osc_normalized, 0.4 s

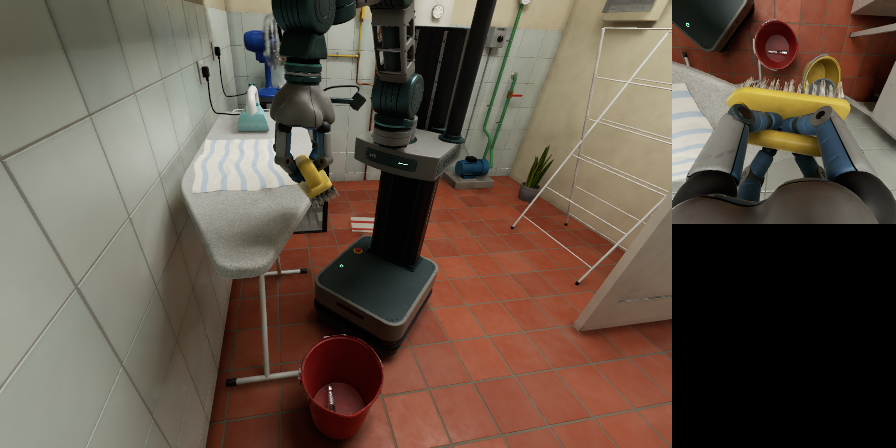R 635 74 993, 5 0 -100, 100 3 5, 7, tips 0 -16 155, 9 0 151, 0 10 153, -9 0 152. Camera 1037 425 1229, -70 -46 -55, -58 82 4

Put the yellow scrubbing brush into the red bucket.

[-0.493, 0.305, -0.072, 0.003, 0.047, -0.059, 1.00, 0.000, 0.000, 0.000, 0.000, 0.000, 0.000, 0.000, 0.000, 0.000, 0.007, 0.000, -0.007]
